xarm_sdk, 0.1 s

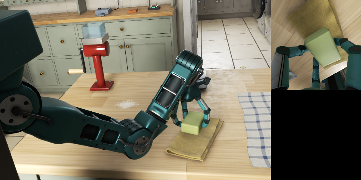R 498 -318 934, 0 0 -100, -97 -22 0, 56, tips 0 -26 148, 50 29 152, -22 13 149. Camera -380 -378 1466, 88 23 -41, 20 -97 -11
arm.set_servo_cartesian([498.3, -317.5, 933.9, -179.9, 0.1, -77.1])
arm.set_gripper_position(321)
arm.move_thumb(0.0, -25.7, 147.8)
arm.move_index(49.7, 28.7, 152.4)
arm.move_middle(-22.1, 12.8, 149.0)

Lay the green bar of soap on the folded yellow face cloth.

arm.set_servo_cartesian([489.2, -325.5, 919.8, -179.9, 0.1, -77.6])
arm.set_gripper_position(236)
arm.move_thumb(0.0, -14.8, 142.9)
arm.move_index(5.7, 2.7, 138.3)
arm.move_middle(0.9, -0.2, 136.0)
